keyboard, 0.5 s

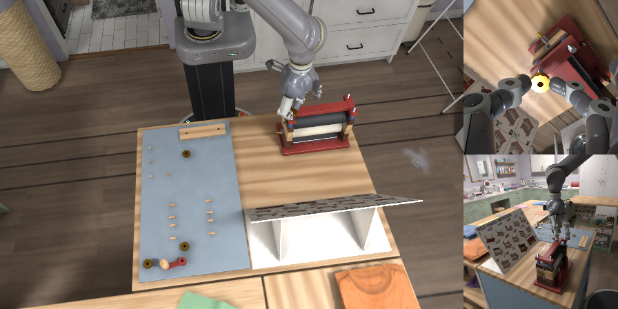R 154 835 701, 0 100 1, 61 -1 79, 22, tips 0 -24 175, 30 95 176, 0 21 177, -30 95 177. Base. Camera 1055, -3 84 54, 100 4 0

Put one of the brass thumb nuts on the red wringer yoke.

> f2 i1 x15
